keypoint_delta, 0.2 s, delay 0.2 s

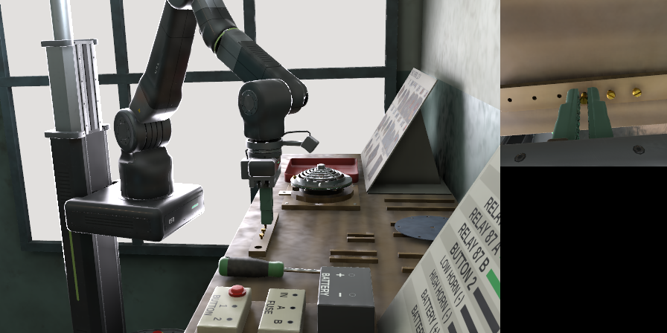R 20 343 1023, 0 100 0, -16 0 -99, 8. Base. Camera 378, -1 23 97, 100 4 0

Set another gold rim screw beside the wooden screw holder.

R501503500499500493501501508 B500500500
